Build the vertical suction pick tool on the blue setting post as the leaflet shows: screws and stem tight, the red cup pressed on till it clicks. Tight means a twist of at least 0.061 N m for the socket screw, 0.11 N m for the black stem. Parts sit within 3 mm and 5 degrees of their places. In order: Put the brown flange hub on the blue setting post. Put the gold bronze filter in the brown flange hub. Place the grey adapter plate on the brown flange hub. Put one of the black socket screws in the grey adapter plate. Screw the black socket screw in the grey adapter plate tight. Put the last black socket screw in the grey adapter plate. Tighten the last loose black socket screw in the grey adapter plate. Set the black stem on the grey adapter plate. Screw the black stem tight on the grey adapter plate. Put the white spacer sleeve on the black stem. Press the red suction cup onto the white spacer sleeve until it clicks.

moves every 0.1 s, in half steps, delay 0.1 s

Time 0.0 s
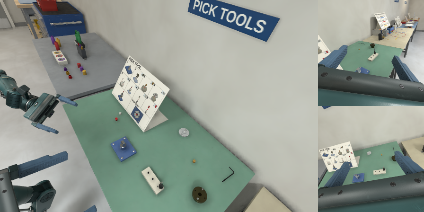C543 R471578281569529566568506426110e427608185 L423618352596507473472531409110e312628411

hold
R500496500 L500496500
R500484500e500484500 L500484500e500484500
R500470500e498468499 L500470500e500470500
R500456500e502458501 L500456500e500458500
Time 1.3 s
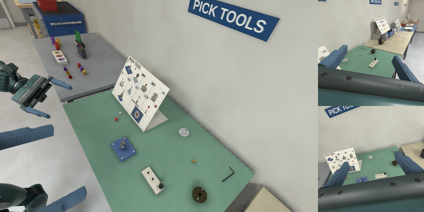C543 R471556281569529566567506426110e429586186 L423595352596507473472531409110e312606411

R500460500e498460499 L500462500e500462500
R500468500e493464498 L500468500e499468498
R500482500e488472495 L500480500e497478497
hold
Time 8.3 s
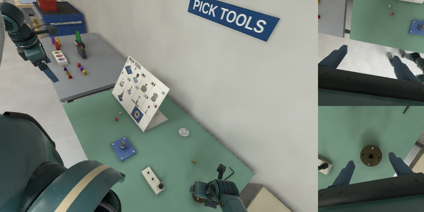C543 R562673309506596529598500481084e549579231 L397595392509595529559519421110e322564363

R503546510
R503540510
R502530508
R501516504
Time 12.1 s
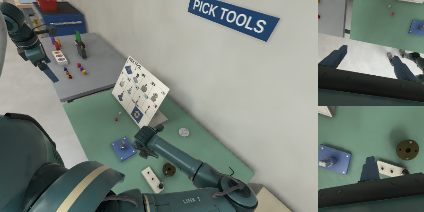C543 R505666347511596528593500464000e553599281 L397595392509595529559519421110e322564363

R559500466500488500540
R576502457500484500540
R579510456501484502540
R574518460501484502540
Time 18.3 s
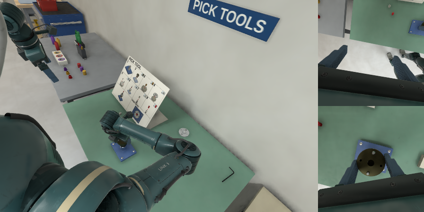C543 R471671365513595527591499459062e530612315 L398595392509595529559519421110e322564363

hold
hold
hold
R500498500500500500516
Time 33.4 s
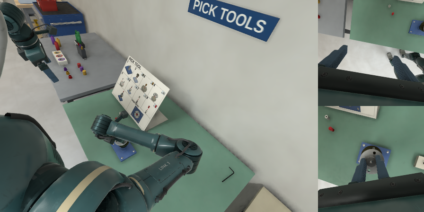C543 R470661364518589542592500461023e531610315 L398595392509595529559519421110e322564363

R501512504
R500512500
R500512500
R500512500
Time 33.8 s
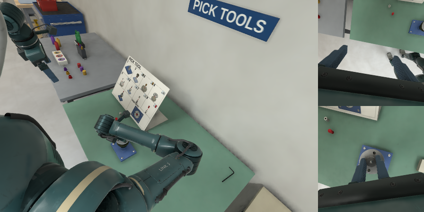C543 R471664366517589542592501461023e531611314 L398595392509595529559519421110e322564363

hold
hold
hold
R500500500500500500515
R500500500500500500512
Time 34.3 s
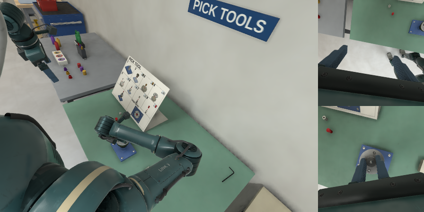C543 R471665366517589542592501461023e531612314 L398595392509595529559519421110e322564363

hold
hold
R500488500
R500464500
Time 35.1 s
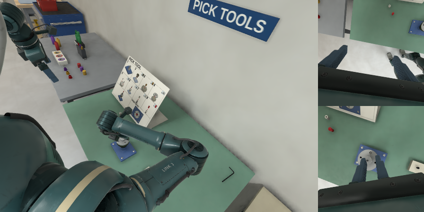C543 R478655361514592535596495474019e540603307 L397595392509595529559519421110e322564363

R590540418463450502500
R583560416468452502500
R571570417470458504500
R562576421474462505500
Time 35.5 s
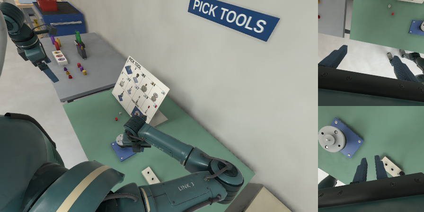C543 R496665344505599514599494510019e552599286 L398595392509595529559519421110e322564363

R548568433479468506500
R533550454486478504500
R520530474492488502500
hold
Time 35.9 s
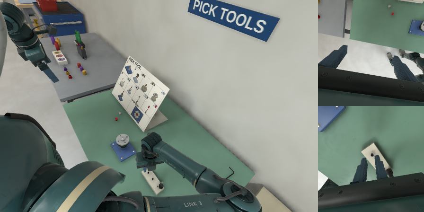C543 R505676332500600501595499530019e553599278 L398595392509595529559519421110e322564363

R501502498
R500498500500500500500
R500500500
hold
R499504502
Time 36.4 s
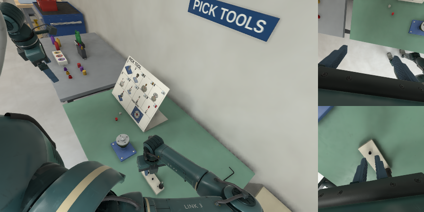C543 R506678330500600500595500532019e554600277 L398595392509595529559519421110e322564363

R498514507
R498520507
R499520504
R501516502
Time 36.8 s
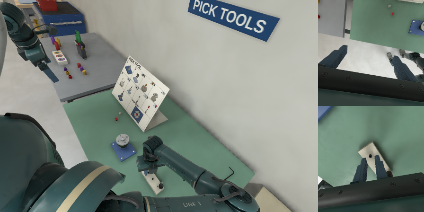C543 R506682332500600500595500532019e553601278 L398595392509595529559519421110e322564363

R500508500
hold
hold
R500500500500500500481
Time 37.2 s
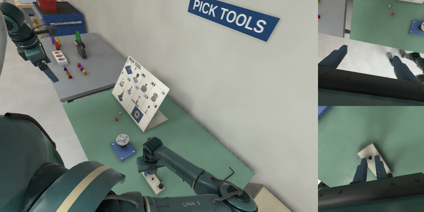C543 R506683331500600500595500532019e553602278 L398595392509595529559519421110e322564363

hold
hold
hold
hold
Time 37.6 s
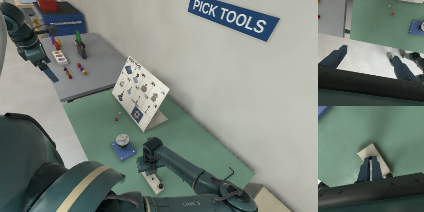C543 R506683331500600500595500532006e553602278 L398595392509595529559519421110e322564363

hold
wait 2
R498476501500498500500
R491452506500494500500
R467438532500478500500e496482540
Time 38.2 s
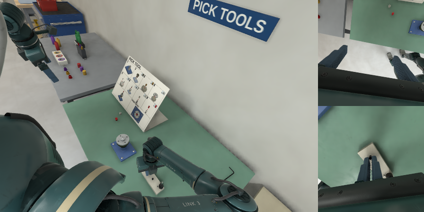C543 R506681332500600500595500532006e553601278 L398595392509595529559519421110e322564363

R439438558500460500500e483486583
R420440573500448500500
R415442576500444500500
R415450576500444500500
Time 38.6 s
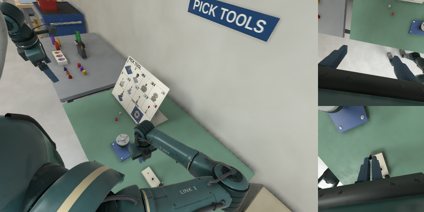C543 R492666344500600500580500559006e547598299 L398595392509595529559519421110e322564363

R420464573501448502500
R437482558501460502500
R457492540500472500500
R478498520500484500500
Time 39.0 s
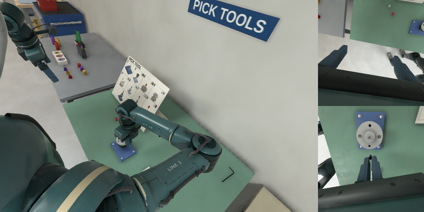C543 R478660357500600500558500581006e539597312 L397595392509595529559519421110e322564363

R493500506
hold
hold
R500502500
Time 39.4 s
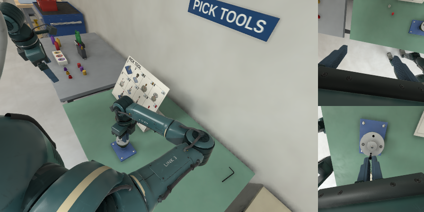C543 R475660359500600500552500585006e536597316 L398595392509595529559519421110e322564363

R500504500
R502508499
R502510499
R502512499
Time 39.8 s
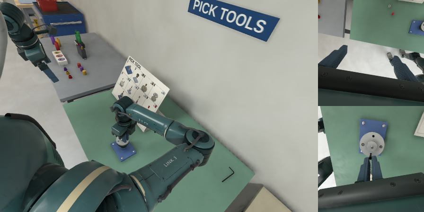C543 R475661359500600500552500585006e536597315 L398595392509595529559519421110e322564363

R502510499
R502510499
R500510500
R500510500
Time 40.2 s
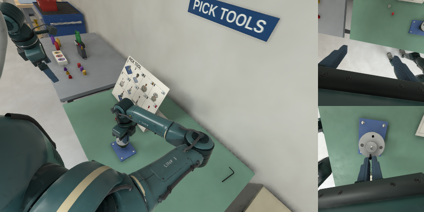C543 R476663359500600500552500585006e536598315 L397595392509595529559519421110e322564363

R500500500
hold
hold
hold
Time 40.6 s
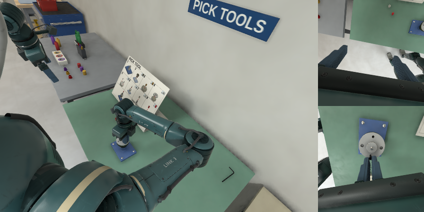C543 R475663359500600500552500585006e536598315 L397595392509595529559519421110e322564363

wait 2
R500488500
R498478501
hold
R498494501
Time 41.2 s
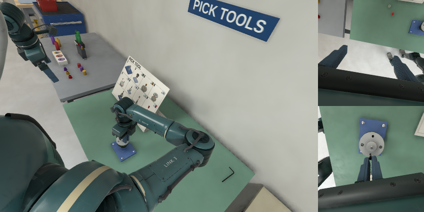C543 R475660359500600500552500585006e536597315 L398595392509595529559519421110e322564363

hold
hold
R500504500505500505500
R501508502509500510500
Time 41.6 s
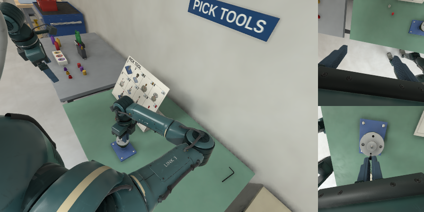C543 R475660359499600501552500585006e537597315 L397595392509595529559519421110e322564363

R502510499509500512500
R502510499509500512500
hold
hold
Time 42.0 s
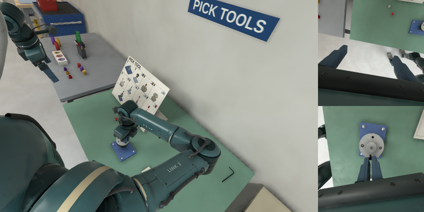C543 R476662359492599507552499585006e539599311 L398595392509595529559519421110e322564363

hold
R498500501
R498502501
R498504501
R500506500
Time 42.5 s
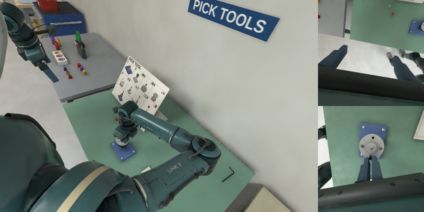C543 R475662360491599507552499585006e540599310 L398595392509595529559519421110e322564363

R500506500
R500506500
R500506500
R500506500
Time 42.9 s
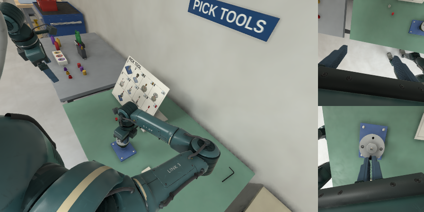C543 R475663359491599507552499585006e539600310 L398595392509595529559519421110e322564363

R500508500
R500508500
R500508500501500502500
R500504500
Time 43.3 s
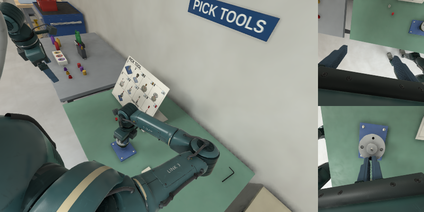C543 R475665359492599507552499585006e539601310 L398595392509595529559519421110e322564363

R500500500500500500500
hold
hold
hold
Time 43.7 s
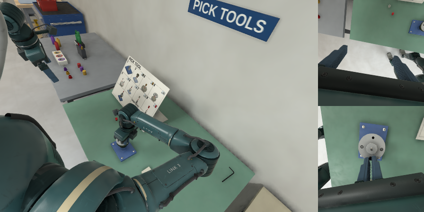C543 R475665359491599507552499585006e539601310 L398595392509595529559519421110e322564363

hold
hold
R500500500500500500514
R500500500500500500508
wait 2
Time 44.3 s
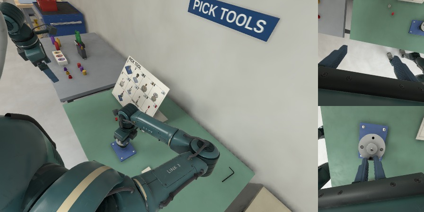C543 R475665359491599507552499585014e539601310 L398595392509595529559519421110e322564363

hold
R502500499496492493500
R504500499489478482500
R502502501490464484500
R501502504494454493486
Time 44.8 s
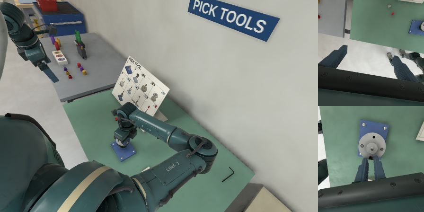C543 R476665359498600502543499590014e536599314 L398595392509595529559519421110e322564363

R502504499498498499500
R499502496499566498500
R497500495499610498500
R495500495500620500500
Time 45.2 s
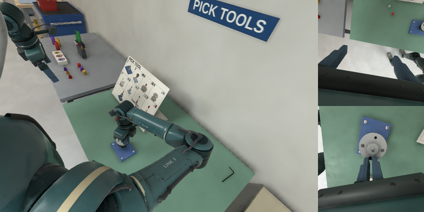C543 R476665359500600500559500581007e536601315 L398595392509595529559519421110e322564363

R495500497502622499500
R493500498500618500514
R498500499500552500507
R502500501500454500500
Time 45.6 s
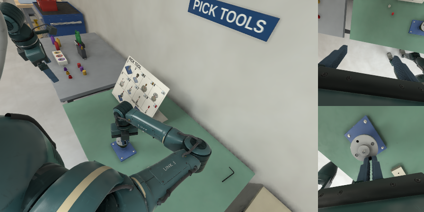C543 R474665358500600500599500511013e535605314 L398595392509595529559519421110e322564363

R505500503500396500500
R505500505500380500500e503476505
R505500505500378500500
R503500505501380502486
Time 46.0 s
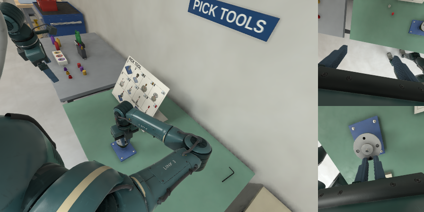C543 R475665359500600500567500574014e536600315 L398595392509595529559519421110e322564363

R501500502500448500500
R499500498500544500500
R497500495500604500500
R497500495500620500500
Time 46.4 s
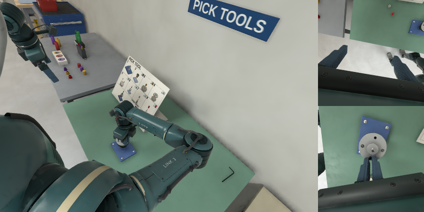C543 R475666359500600500559500581007e536601314 L397595392509595529559519421110e322564363

R495500495500622500500
R493500498500620500514
R498500499499548498507e497504503
R502500501500454500500
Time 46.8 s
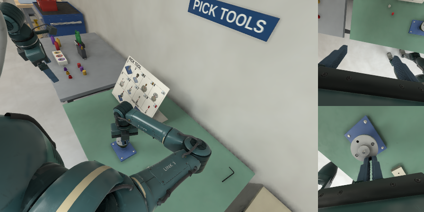C543 R474665358500600501599500517009e535605313 L398595392509595529559519421110e322564363

R505500503500396500500
R505500503500380500500
R505500505500380500500
R503500505499380502486
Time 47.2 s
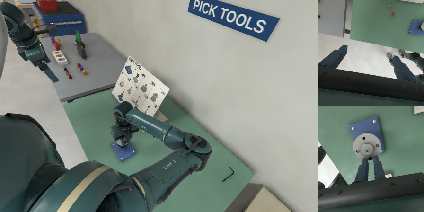C543 R475666359500600501575499566014e536602314 L398595392509595529559519421110e322564363

R501500502498450501500e501486504
R499500498500544500500
R497500497500604500500
R495500495500622500500
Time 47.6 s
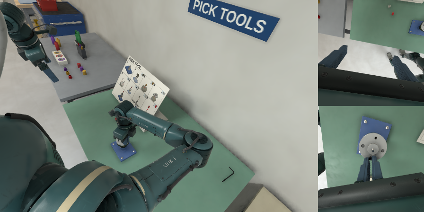C543 R475666359500600500558500581007e536601315 L398595392509595529559519421110e322564363

R495500497499622498500
R493500498499618498515
R498500499500552500507
R502500499500456500500
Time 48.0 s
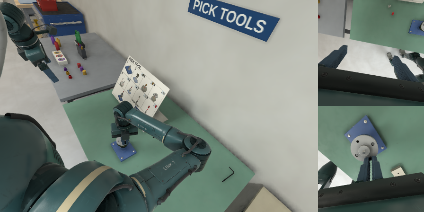C543 R474666358500600500599500511011e535604314 L398595392509595529559519421110e322564363

R507500502500396500500
R505500505500378500500
R505500505501376502500
R503500505501380502486e503476505
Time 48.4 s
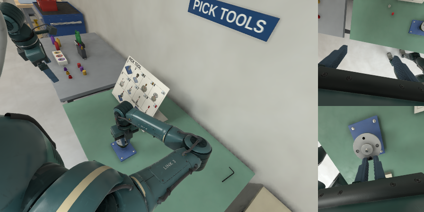C543 R475666359500600500575500566014e536602314 L398595392509595529559519421110e322564363

R502500501500452500500
R498500499500544500500
R497500495500604500500
R497500495500620500500
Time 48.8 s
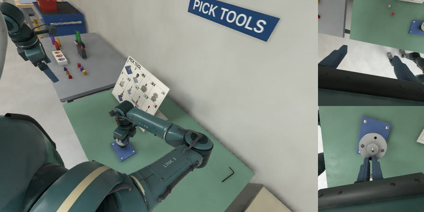C543 R475666359500600500558500581007e536601315 L397595392509595529559519421110e322564363

R495500497499622498500
R493500498499620498500
R496500499500588500500
R498500499500540500500
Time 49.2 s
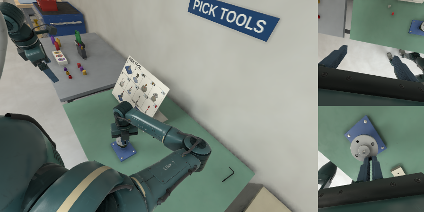C543 R474666358500600500600500508007e535605314 L397595392509595529559519421110e322564363

hold
hold
R502500501500450500514
R504500501500400500507
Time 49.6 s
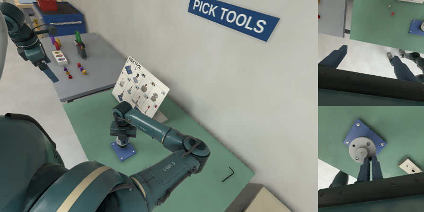C543 R474666358500600500600500502007e535604314 L398595392509595529559519421110e322564363

R507500502500378500500
R507500502500380500500
R506500507501378502500
R503500505498394501486e502480506
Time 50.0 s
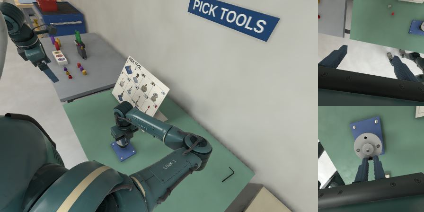C543 R475666359500600501570499571014e536601314 L398595392509595529559519421110e322564363

R501498502500478500500
R497500497500568500500
R497500495500614500500
R495500495500620500500
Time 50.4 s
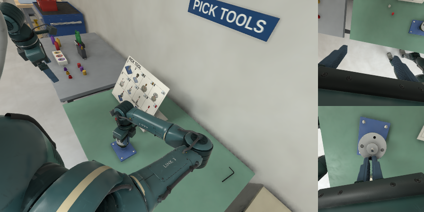C543 R475666359500600500564500577007e536601314 L398595392509595529559519421110e322564363

R493500498500620500500
R493500498500606500514
R498500501500524500507
R504500501500432500500
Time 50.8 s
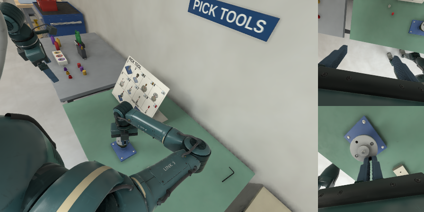C543 R474666358500600500599500511014e535604314 L398595392509595529559519421110e322564363

R507500502500388500500e505474505
R507500502500378500500
R503498505500378500500
R503500505500394500486
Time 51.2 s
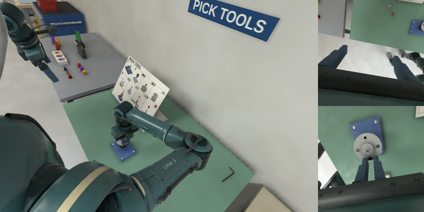C543 R475666359500600500571500571014e536601315 L398595392509595529559519421110e322564363

R501500502500478500500
R499500496500566500500
R497502495500612500500
R495500495500622500500
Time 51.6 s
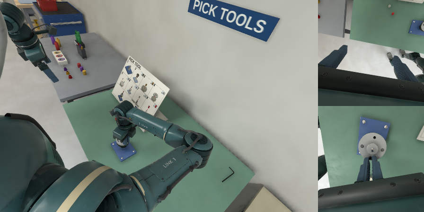C543 R475666359500600500564500577007e536601314 L398595392509595529559519421110e322564363

R493500498500622500500
R493500498500606500514
R500500500500522500507e500500500
R504502501500432500500
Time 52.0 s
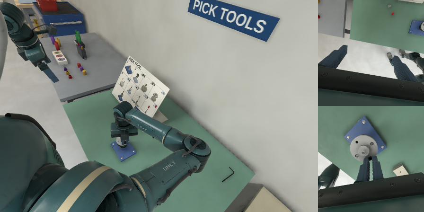C543 R474666358500600500599500511017e535604314 L398595392509595529559519421110e322564363

R505500503500388500500
R505500503500380500500
R503498505501378502500
R503500505500394500486e502478506
